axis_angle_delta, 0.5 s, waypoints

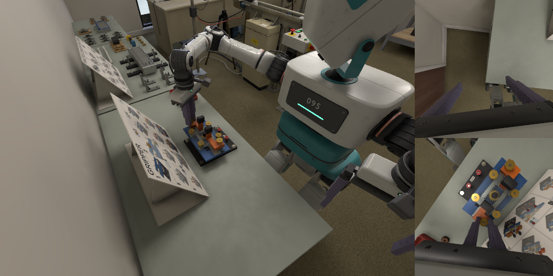R 448 -305 109, 0 0 -100, 87 49 0, 23. L 346 293 207, 0 0 -100, 23 -97 0, 128. Base. Camera 684 266 651, -32 -60 -73, -85 52 -5

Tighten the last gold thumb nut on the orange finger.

right position: 0.0 0.0 0.0; rotation: 0.00 0.00 -1.00 62.3; gripper: 0.0
base: 0.0 0.0 0.0
